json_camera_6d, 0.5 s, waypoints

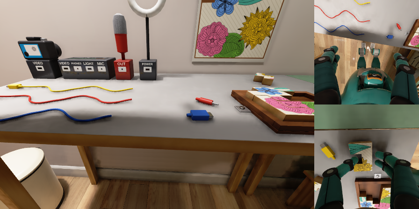R 460 -26 271, 1 89 45, -2 45 -89, 39, tips 0 -29 145, 12 27 146, -12 27 147. L -67 -181 112, 0 89 45, 100 -3 6, 126, tips 0 75 145, 12 -74 147, -12 -74 147. Base. Camera 909, 0 -89 -45
{"right": {"position": [0.460, -0.026, 0.271], "rotation": [1.000, 0.003, -0.017, -0.016, 0.448, -0.894], "gripper": 0.039, "thumb": [0.000, -0.029, 0.145], "index": [0.012, 0.027, 0.146], "middle": [-0.012, 0.027, 0.147]}, "left": {"position": [-0.067, -0.181, 0.112], "rotation": [-0.068, -0.447, 0.892, 0.998, -0.030, 0.060], "gripper": 0.126, "thumb": [0.000, 0.075, 0.145], "index": [0.012, -0.074, 0.147], "middle": [-0.012, -0.074, 0.147]}, "base": [0.000, 0.000, 0.000]}

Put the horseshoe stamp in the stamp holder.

{"right": {"position": [0.460, -0.021, 0.273], "rotation": [1.000, 0.009, -0.014, -0.017, 0.448, -0.894], "gripper": 0.035, "thumb": [0.000, -0.026, 0.145], "index": [0.012, 0.023, 0.146], "middle": [-0.012, 0.022, 0.147]}, "left": {"position": [-0.067, -0.181, 0.112], "rotation": [-0.068, -0.447, 0.892, 0.998, -0.031, 0.060], "gripper": 0.126, "thumb": [0.000, 0.075, 0.145], "index": [0.012, -0.074, 0.147], "middle": [-0.012, -0.074, 0.147]}, "base": [0.000, 0.000, 0.000]}
